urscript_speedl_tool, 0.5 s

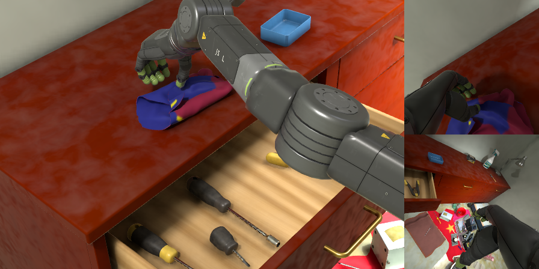R 553 470 768, 0 100 0, -4 0 100, 96, tips 15 -12 123, 21 106 124, 4 106 125, -13 107 122, -28 104 102. L -89 667 1015, -1 98 18, 77 12 -63, 24, tips 15 -26 125, 21 -66 126, 4 -65 125, -12 -65 122, -29 -68 110. Camera 1466, -3 62 78, 100 5 0

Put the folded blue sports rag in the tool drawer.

speedl(in_tool([0.000, 0.000, 0.000, 0.00, 0.00, 0.00]), a=5) # right
rq_move(0) # right
set_thumb([0.000, 0.000, 0.000]) # right
set_index([0.000, 0.000, 0.000]) # right
set_middle([0.000, 0.000, 0.000]) # right
set_ring([0.000, 0.000, 0.000]) # right
set_little([0.000, 0.000, 0.000]) # right
speedl(in_tool([-0.003, -0.021, -0.108, 0.15, 0.03, -0.15]), a=5) # left
rq_move(176) # left
set_thumb([0.000, 0.000, 0.000]) # left
set_index([-0.001, 0.001, -0.002]) # left
set_middle([0.000, 0.000, 0.000]) # left
set_ring([-0.001, -0.010, 0.002]) # left
set_little([0.001, -0.008, -0.001]) # left
